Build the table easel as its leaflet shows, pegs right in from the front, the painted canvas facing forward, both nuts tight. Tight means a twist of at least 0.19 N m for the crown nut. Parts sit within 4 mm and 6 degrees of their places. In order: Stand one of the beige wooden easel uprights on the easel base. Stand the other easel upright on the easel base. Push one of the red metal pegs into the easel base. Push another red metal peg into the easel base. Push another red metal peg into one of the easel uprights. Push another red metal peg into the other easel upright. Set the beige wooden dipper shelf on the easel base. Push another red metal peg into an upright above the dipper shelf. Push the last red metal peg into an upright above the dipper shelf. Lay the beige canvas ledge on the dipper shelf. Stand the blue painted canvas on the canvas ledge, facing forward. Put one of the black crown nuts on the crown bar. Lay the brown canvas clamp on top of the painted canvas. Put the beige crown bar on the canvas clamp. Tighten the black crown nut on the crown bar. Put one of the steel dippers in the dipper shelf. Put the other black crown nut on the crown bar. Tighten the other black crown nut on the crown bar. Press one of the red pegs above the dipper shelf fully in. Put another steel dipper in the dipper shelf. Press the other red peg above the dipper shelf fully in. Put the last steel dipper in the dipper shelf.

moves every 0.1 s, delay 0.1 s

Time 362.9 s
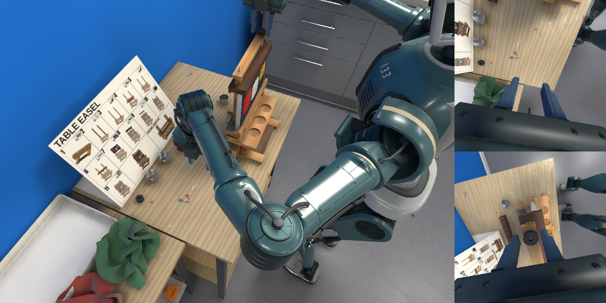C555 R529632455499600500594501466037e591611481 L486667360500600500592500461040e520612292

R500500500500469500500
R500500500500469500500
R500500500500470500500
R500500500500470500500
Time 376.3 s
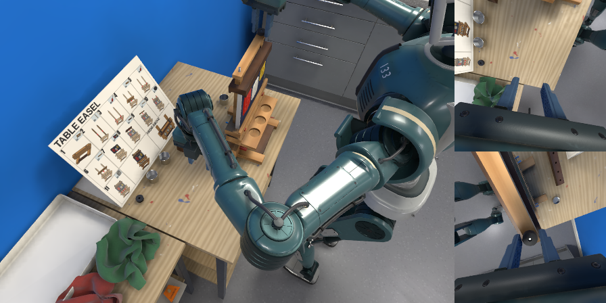C555 R530633454502600500417502555028e591610481 L486667360500600500592500461040e520612292

R500500500500500500494
hold
R500500500500500500494
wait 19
R500500500500509500500
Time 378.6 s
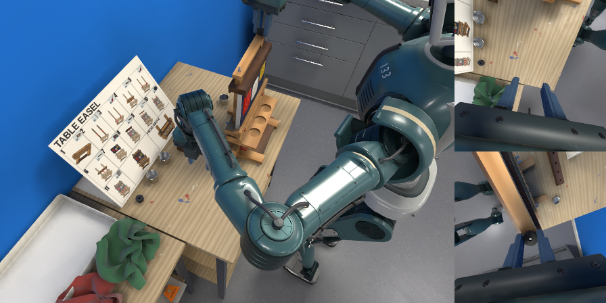C555 R530633454502600500417502555023e591610481 L486667360500600500592500461040e520612292

R500500500500525500500
R500500500500536500500
R500500500500540500500
R500500500500540500500
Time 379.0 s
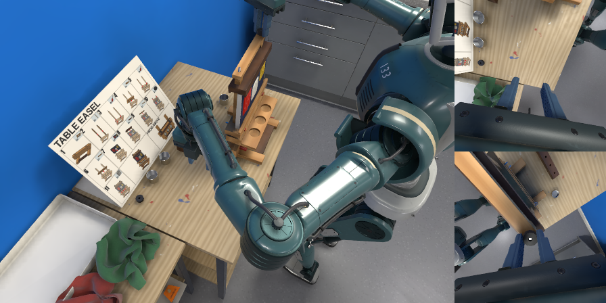C555 R530633454501600499438502578023e591610481 L486667360500600500592500461040e520612292

R500500500500540500500
R500500500500535499500
R500500500500525499500
R500500499500517500494
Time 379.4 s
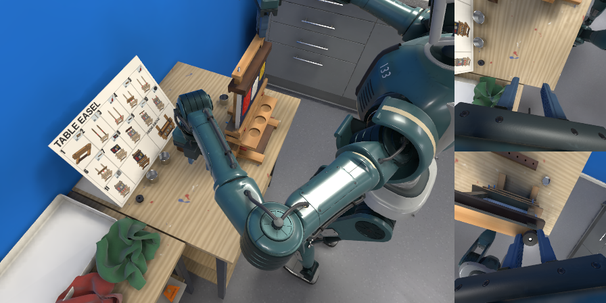C555 R529633454501600499489501599026e591610481 L486667360500600500592500461040e520612292

R500500499500514500500
R500500500500513500500
R500500500500513500500
R500500500500513500500
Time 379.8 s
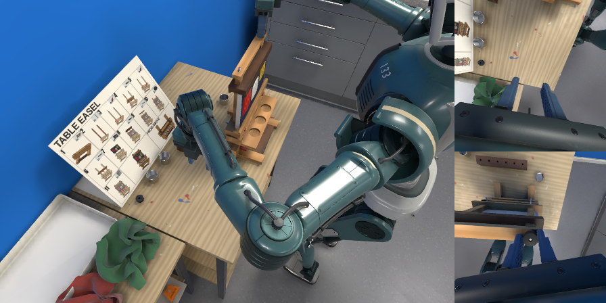C555 R529633454501600499512501599025e591610481 L486667360500600500592500461040e520612292

R500500499500513500500
R500500499499513500500
R500500499499519500504
R500500500500530500500
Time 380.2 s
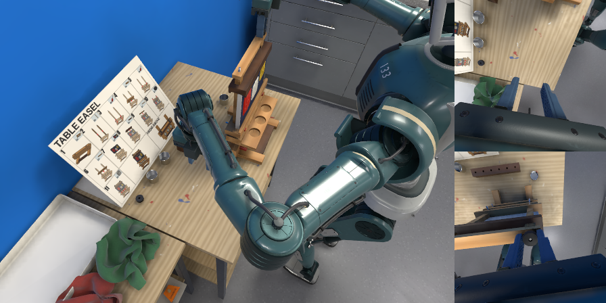C555 R529633454500600499531501595024e591611481 L486667360500600500592500461040e520612292

R500500500500538500500
R500500500500534500500
R500500500500524500500
R500500500500517500504
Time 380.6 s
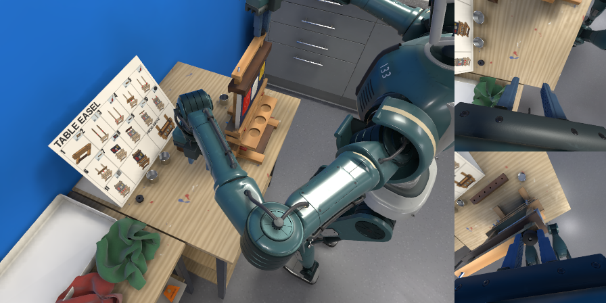C555 R529633454500600499571501570026e591611481 L486667360500600500592500461040e520612292

R500500500500514500500
R500500500500513500500
R500500500500513500500
R500500500500513500500
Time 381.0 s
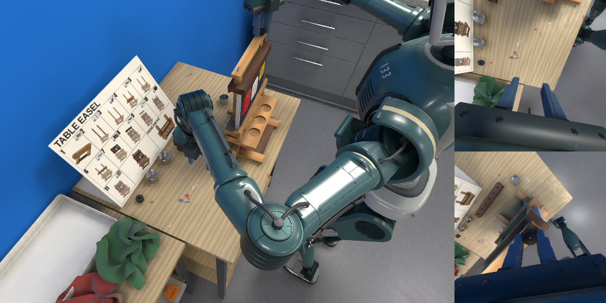C555 R529633454500600499585501552025e591611481 L486667360500600500592500461040e520612292

R500500500500513500504
R500500500500513500500
R500500500500519500500
R500500500500530500500
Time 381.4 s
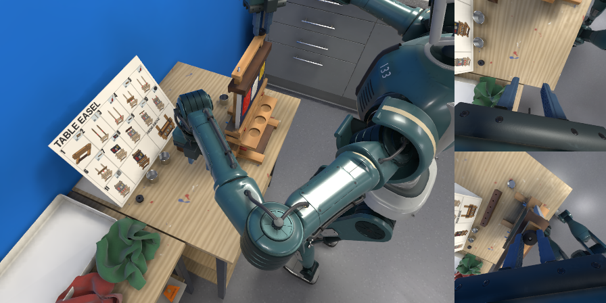C555 R529633454500600499594501535024e591611481 L486667360500600500592500461040e520612292

R500500500500538500500
R500500501500535500500
R500500500500524500500
R500500500500516500504
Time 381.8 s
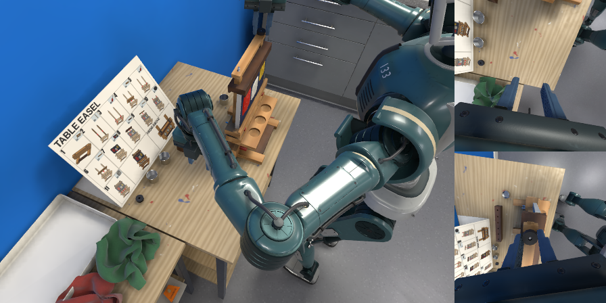C555 R529633455499600499599501488026e591611482 L486667360500600500592500461040e520612292

R500500500500513500500
R500500500500513500500
R500500500500514500504
R500500500500513500500
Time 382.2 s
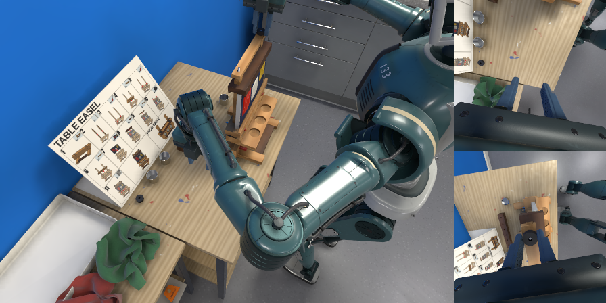C555 R529633455499600500594501466024e591611482 L486667360500600500592500461040e520612292

R500500500500513500504
R500500500500514500500
R500500500500511500500
R500500500500506500504
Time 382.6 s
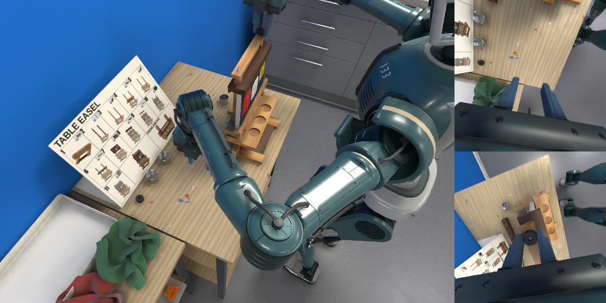C555 R529633455499600500585501447025e591611482 L486667360500600500592500461040e520612292

hold
hold
hold
hold
R500500500500500500515
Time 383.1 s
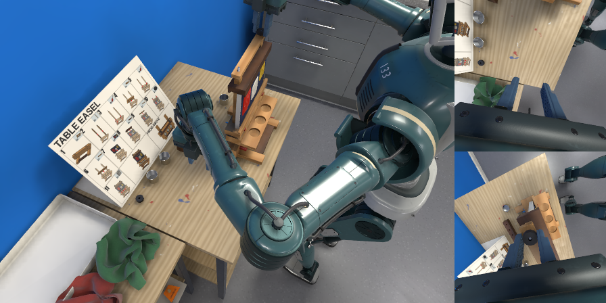C555 R529633455499600500583501444025e591611482 L486667360500600500592500461040e520612292

R500500500500500500513
hold
hold
hold
hold
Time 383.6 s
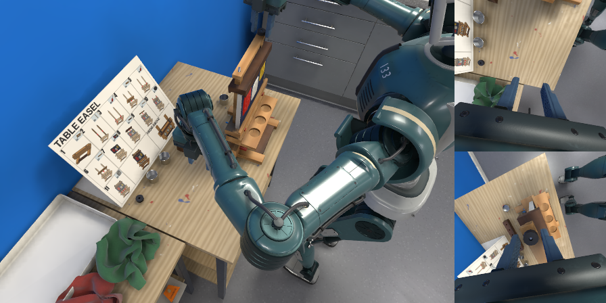C555 R529633455499600500583501444038e591611482 L486667360500600500592500461040e520612292

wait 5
R500500500500493500500
R500500500500481500500
R500500500500472500500
R500500500500469500500
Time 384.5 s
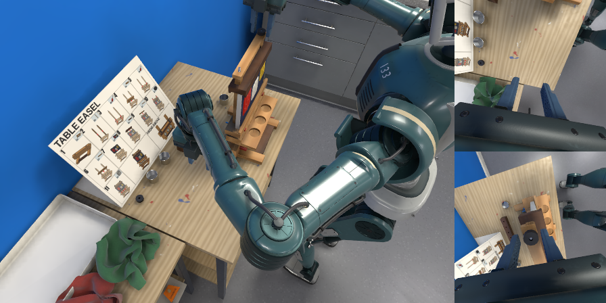C555 R529633455499600500592501461038e591611482 L486667360500600500592500461040e520612292

R500500499500469500500
R500500499500469500500
R500500500500469500500
R500500500500469500500
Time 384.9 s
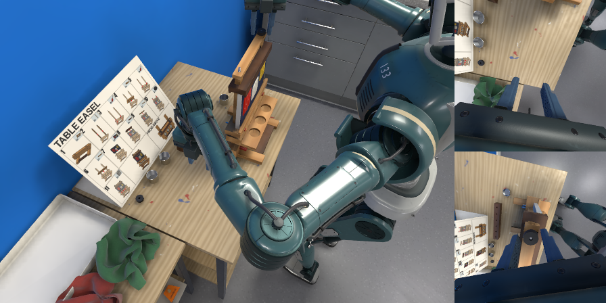C555 R529633454499600499600501507038e591611481 L486667360500600500592500461040e520612292

R501500500500470500500
R501500500500470500500
R500500501500469500500
R499500501500469500500
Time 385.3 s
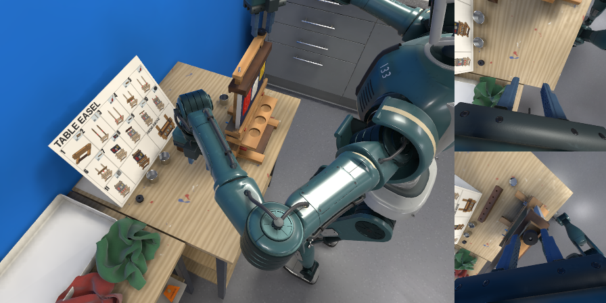C555 R529633454500600499583501555038e591611482 L486667360500600500592500461040e520612292

R500500500500469500500
R500500499500469500500
R500500500500469500500
R500500500500469500500
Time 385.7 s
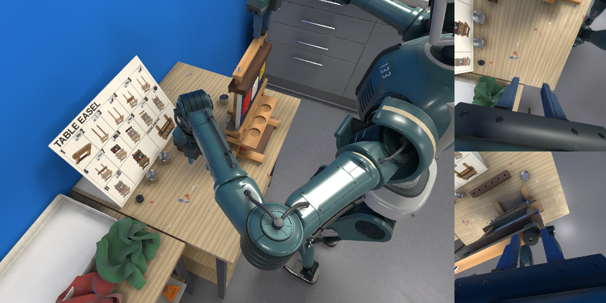C555 R529633454500600498554501584038e591611481 L486667360500600500592500461040e520612292

R500500500500469500500
R500500500500470500500
R500500500500470500500
R501500500500469500500
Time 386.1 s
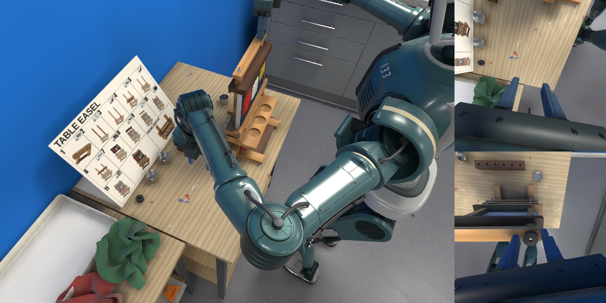C555 R529633454501600499511501599038e591610481 L486667360500600500592500461040e520612292

R501500500500469500500
R500500500500469500500
R500500500500469500500
R500500500500469500500
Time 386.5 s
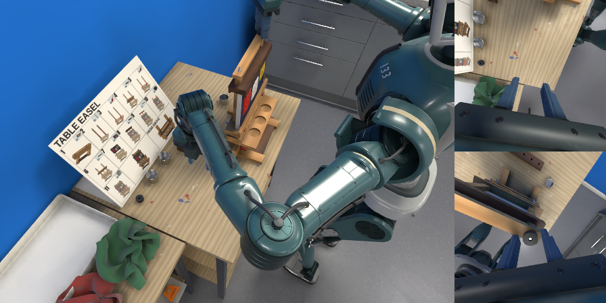C555 R530633454501600499465501594038e591610481 L486667360500600500592500461040e520612292

R500500500500469500500
R499500500500469500500
R499500500500469500500
R500500500500476500500
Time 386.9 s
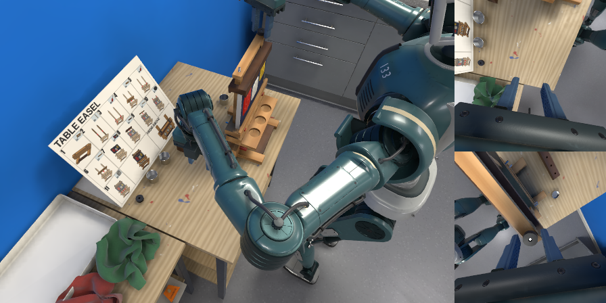C555 R529633454502600500427502568038e591610481 L486667360500600500592500461040e520612292

R500500500500489500500
hold
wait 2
R501500500
hold
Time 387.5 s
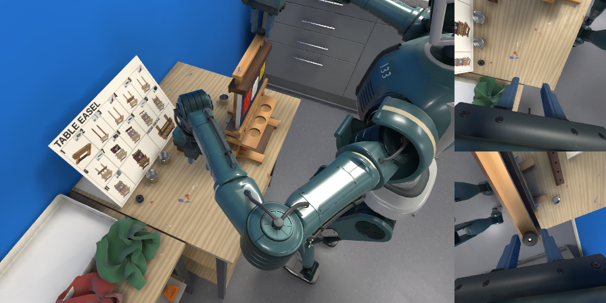C555 R529633454502600500417502556038e591610481 L486667360500600500592500461040e520612292

hold
hold
R500500500500500500494
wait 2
R500500500500500500494
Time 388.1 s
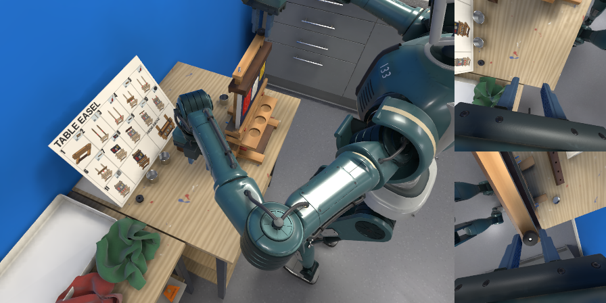C555 R530633454502600500417502556032e591610481 L486667360500600500592500461040e520612292

hold
R500500500500500500494
hold
hold
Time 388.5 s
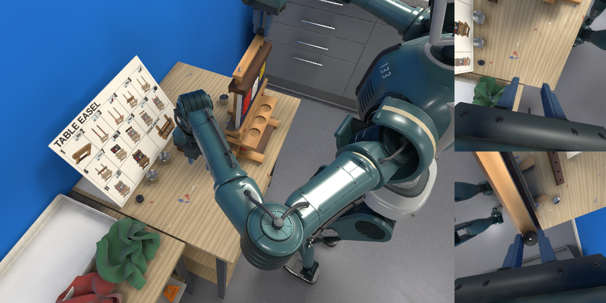C555 R530633454502600500417502556025e591610481 L486667360500600500592500461040e520612292

hold
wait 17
R500500500500509500500
R500500500500525500500
R500500500500536500500
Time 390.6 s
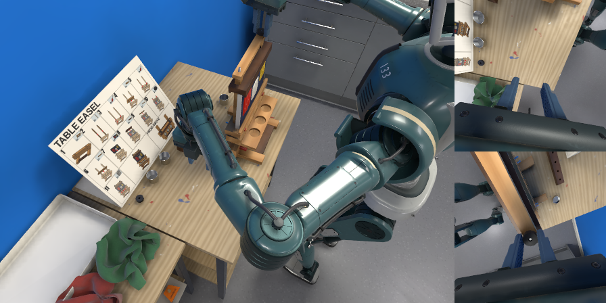C555 R530633454502600500420501560025e591610481 L486667360500600500592500461040e520612292

R500500500500534500500
R500500500500524500500
R500500499500516500500
R500500500500513499504
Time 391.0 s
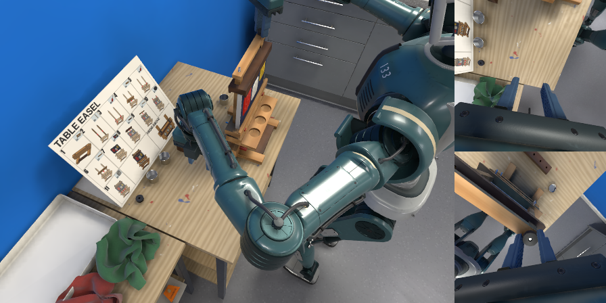C555 R529633454501600499454501589025e591610481 L486667360500600500592500461040e520612292

R500500500500513499500
R500500500500513500500
R501500500500514500500
R500500500499514500500
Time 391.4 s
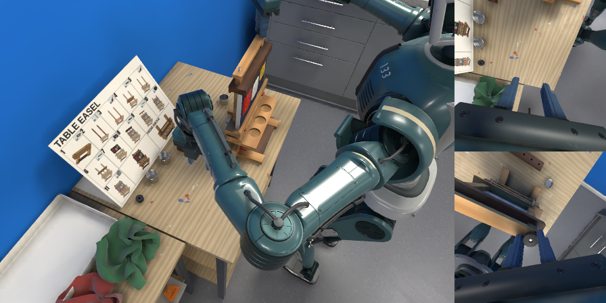C555 R529633454501600500472501596024e591610481 L486667360500600500592500461040e520612292

R500500500499514500500
R500500500500514500500
R500500500500513500500
R500500499500513500504
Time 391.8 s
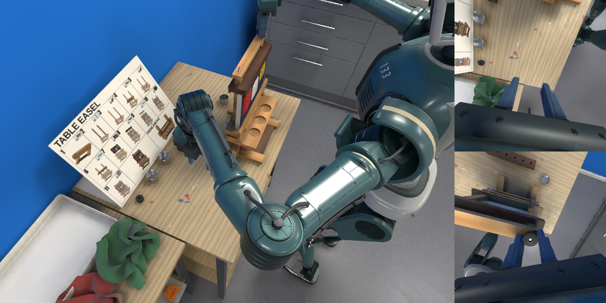C555 R529633454501600499492501600025e591610481 L486667360500600500592500461040e520612292

R500500500500514500500
R500500500500514500500
R500500500500513499500
R500500500500513500500
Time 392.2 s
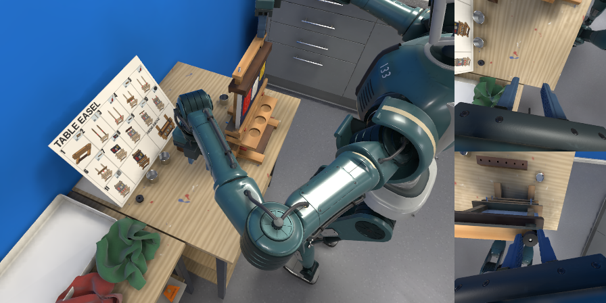C555 R529633454500600499512501599026e591611481 L486667360500600500592500461040e520612292

R500500499500514500500
R500500500499514500500
R500500500499519500500
R500500500500529500504
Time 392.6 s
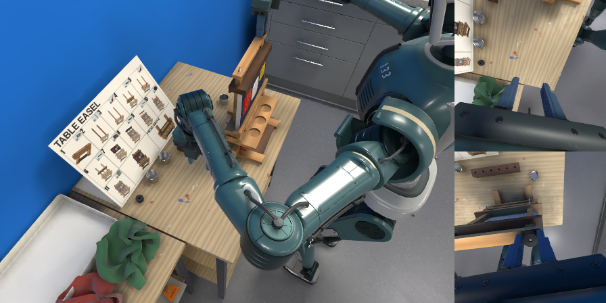C555 R529633454501600499532501595024e591610481 L486667360500600500592500461040e520612292

R500500499500537500500
R500500500500540500500
R500500500500540500500
R499500500500540500504
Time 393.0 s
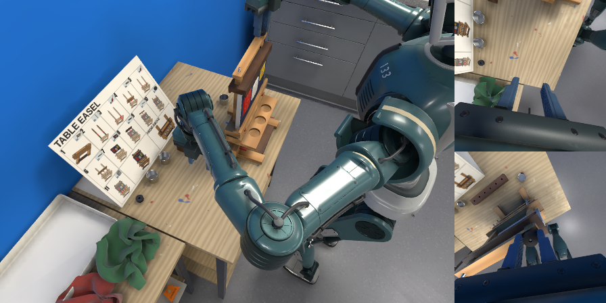C555 R529633455500600499573501568026e591611481 L486667360500600500592500461040e520612292

R500500500500535500500
R500500500500524500504
R500500500500516500500
R500500500500514500500
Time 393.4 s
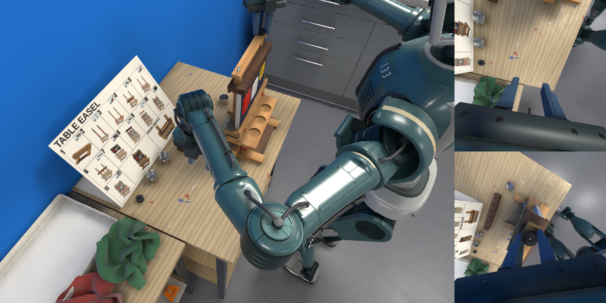C555 R529633455499600499597501526024e591611481 L486667360500600500592500461040e520612292

R500500500500514500500
R500500500500514500504
R500500501500514500500
R500500501500514500500
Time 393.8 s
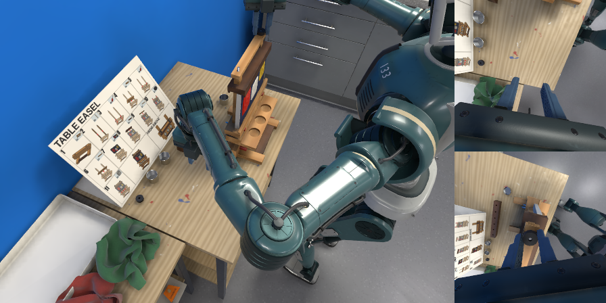C555 R529633455499600499600501506025e591611481 L486667360500600500592500461040e520612292

R500500500500514500500
R500500500500495500500
hold
hold
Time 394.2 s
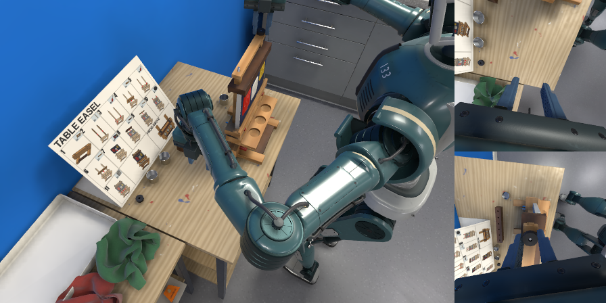C555 R529633455499600499600501495025e591611482 L486667360500600500592500461040e520612292

hold
hold
R500500500500500500514
R500500500500500500512
hold
